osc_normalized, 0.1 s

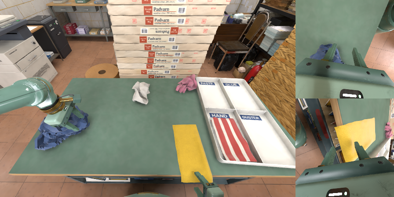R 197 -213 835, 70 14 -70, 71 -1 71, 60. L 391 303 1002, 8 -18 -98, -100 0 -8, 50. Base. Head 0 48. Camera 118 0 1458, 67 0 -74, 0 -100 0

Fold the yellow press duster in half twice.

[0.011, -0.017, -0.031, 0.000, 0.000, 0.000, -0.08, 0.000, 0.000, 0.000, 0.000, 0.000, 0.000, 0.08, 0.000, 0.000, 0.000, 0.000, 0.000]
